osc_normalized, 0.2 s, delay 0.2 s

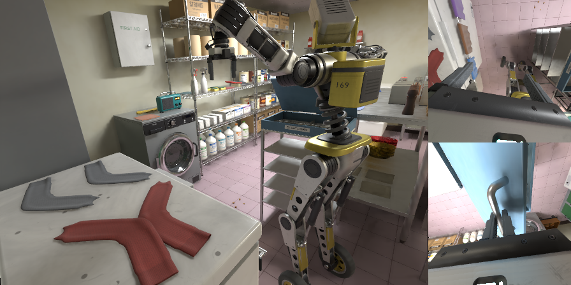R 393 -370 1139, 22 5 -97, -27 96 -1, 12. L 344 333 1212, 0 0 -100, 0 -100 0, 110. Base. Camera -509 896 1266, 81 -47 -34, -52 -85 -6

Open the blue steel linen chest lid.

[0.024, -0.097, 0.050, 0.000, 0.000, 0.000, 0.99, 0.000, 0.000, 0.000, 0.000, 0.000, 0.000, -1.00, 0.000, 0.000, 0.000]
